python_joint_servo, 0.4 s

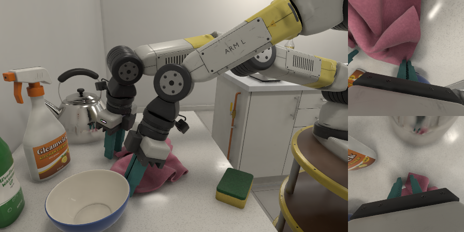R joints -3 70 16 31 -37 74 -129, 856 -121 930, 18 -18 -97, -58 -82 4, 27. L joints -17 51 -9 73 -17 36 39, 815 49 929, 41 6 -91, -26 96 -5, 4. Camera 791 474 1278, -17 -91 -38, -98 17 3
right.servo_j([-0.060, 1.221, 0.277, 0.539, -0.648, 1.297, -2.258])
right.gripper.move(0.027)
left.servo_j([-0.299, 0.891, -0.159, 1.282, -0.301, 0.621, 0.679])
left.gripper.move(0.004)

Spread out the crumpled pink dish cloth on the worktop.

right.servo_j([-0.066, 1.205, 0.278, 0.531, -0.647, 1.310, -2.267])
left.servo_j([-0.298, 0.892, -0.159, 1.281, -0.301, 0.621, 0.679])
left.gripper.move(0.005)
